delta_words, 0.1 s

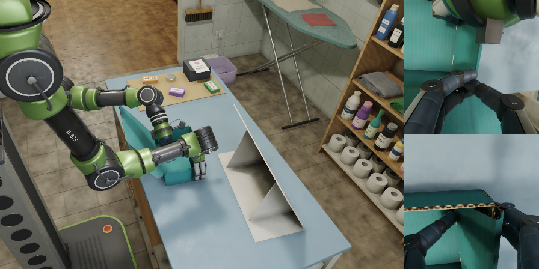R 30 994 829, 2 100 -7, 35 -7 -93, 40, tips 0 -29 145, 12 28 147, -12 27 147. L -65 897 807, 22 96 -20, 34 -26 -90, 0, tips 0 -2 142, 12 -1 145, -12 2 144. Base. Camera 1025, 4 69 72, 100 -6 0

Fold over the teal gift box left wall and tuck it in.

R right 2 down 2 near 5 cw 2 close 4t500501500i500498500m500494500 L right 3 down 3 near 2 tipaway 1 cw 2 open 1t500491495i500510495m500506497 B500500500
